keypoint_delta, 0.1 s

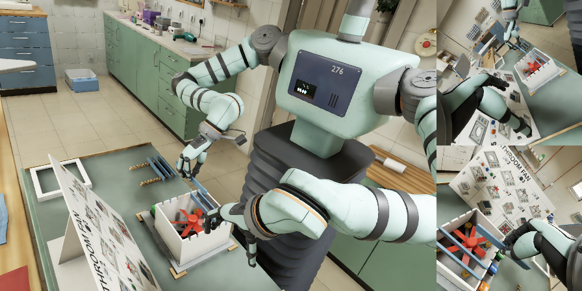R -9 466 618, 0 100 0, -81 0 -59, 0, tips 12 34 104, 18 45 106, 4 47 105. L 79 407 353, 0 100 1, 72 0 -70, 81, tips 13 10 103, 18 -89 104, 3 -90 105. Base. Camera 1512, 7 51 86, 99 -14 0

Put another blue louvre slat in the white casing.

R524507465499501501499501501t501511496i499491497m500497499 L500500500 B500500500
